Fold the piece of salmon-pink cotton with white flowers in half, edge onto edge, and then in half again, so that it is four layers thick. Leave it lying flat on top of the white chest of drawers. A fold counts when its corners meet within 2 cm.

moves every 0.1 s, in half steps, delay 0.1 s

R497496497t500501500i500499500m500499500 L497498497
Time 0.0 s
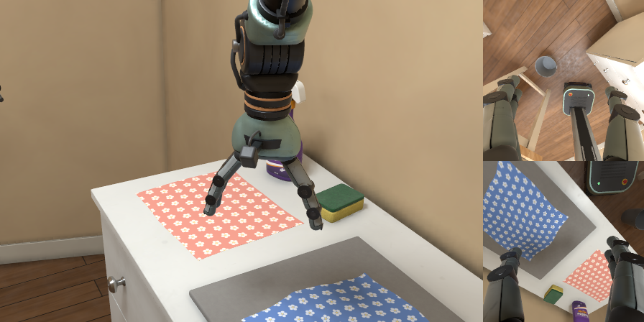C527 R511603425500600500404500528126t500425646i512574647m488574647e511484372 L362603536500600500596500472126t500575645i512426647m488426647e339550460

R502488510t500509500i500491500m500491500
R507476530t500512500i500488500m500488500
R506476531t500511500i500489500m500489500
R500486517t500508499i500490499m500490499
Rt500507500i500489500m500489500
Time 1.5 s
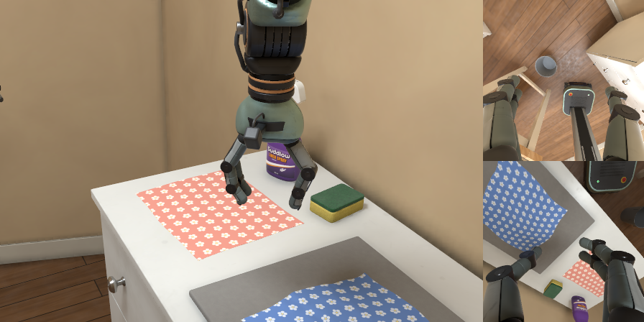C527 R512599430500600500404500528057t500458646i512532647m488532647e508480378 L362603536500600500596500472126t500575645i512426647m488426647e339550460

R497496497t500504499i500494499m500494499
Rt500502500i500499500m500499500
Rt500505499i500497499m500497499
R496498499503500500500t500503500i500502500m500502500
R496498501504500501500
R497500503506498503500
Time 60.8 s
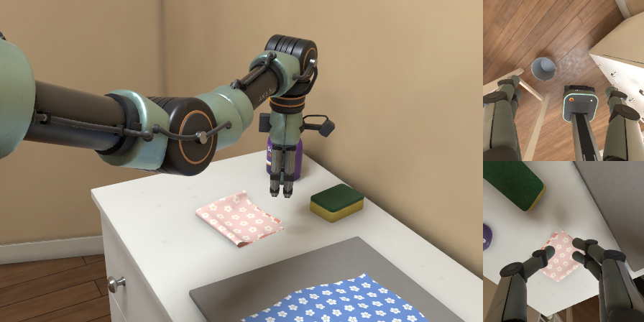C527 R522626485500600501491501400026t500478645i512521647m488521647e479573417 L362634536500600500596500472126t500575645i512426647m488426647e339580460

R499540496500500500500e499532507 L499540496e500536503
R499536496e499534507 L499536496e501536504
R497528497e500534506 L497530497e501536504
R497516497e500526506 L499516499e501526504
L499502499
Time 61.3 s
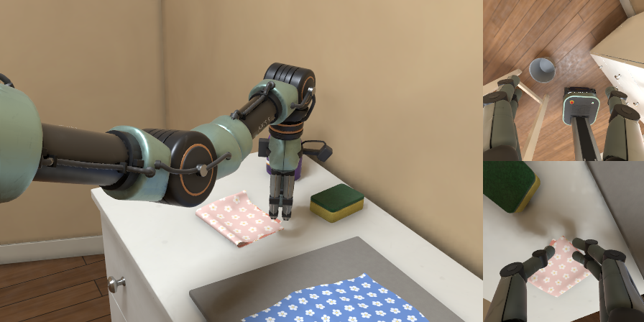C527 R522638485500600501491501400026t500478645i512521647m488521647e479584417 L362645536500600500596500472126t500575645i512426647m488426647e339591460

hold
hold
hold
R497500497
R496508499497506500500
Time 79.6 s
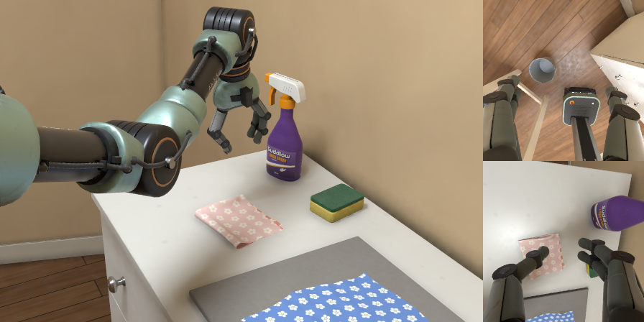C527 R503614508511597522583479552044t500469645i512530646m488530647e468584426 L362646536500600500596500472126t500575645i512426647m488426647e339593460

hold
hold
hold
hold
hold
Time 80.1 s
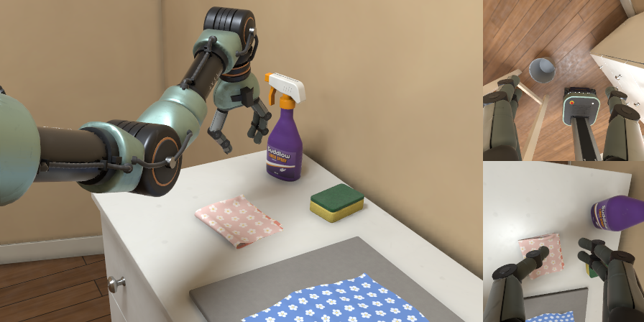C527 R503614508511597522583479552044t500469645i512530646m488530647e468584425 L362646536500600500596500472126t500575645i512426647m488426647e339593460

hold
hold
hold
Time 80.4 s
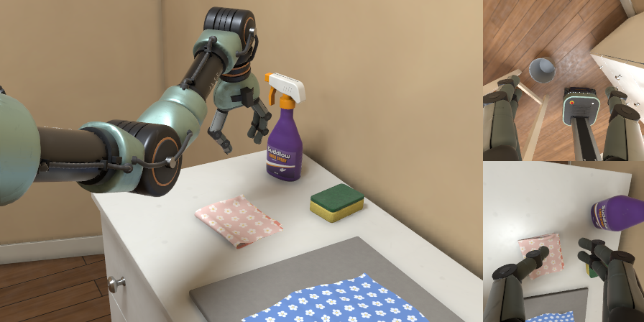C527 R503615508511597522583479552044t500469645i512530646m488530647e468584425 L362646536500600500596500472126t500575645i512426647m488426647e339593460

hold
hold
hold
hold
hold
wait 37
done
